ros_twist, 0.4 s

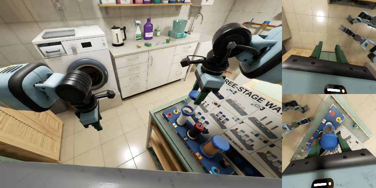R 432 -209 1112, 0 0 -100, 99 -15 0, 55. L 343 197 1015, 0 0 -100, -93 -37 0, 42. Base. Head 3 45. Camera 150 4 1394, 71 4 -71, 5 -100 0

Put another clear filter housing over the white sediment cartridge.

right_twist: {linear: {x: -0.003, y: 0.002, z: -0.031}, angular: {x: 0.00, y: 0.00, z: 0.00}}
right_gripper: {position: 0.046}
left_twist: {linear: {x: 0.000, y: 0.000, z: 0.000}, angular: {x: 0.00, y: 0.00, z: 0.00}}
left_gripper: {position: 0.042}
cmd_vel: {linear: {x: 0.000, y: 0.000}, angular: {z: 0.000}}
head: {pan: 0.00, tilt: 0.00}
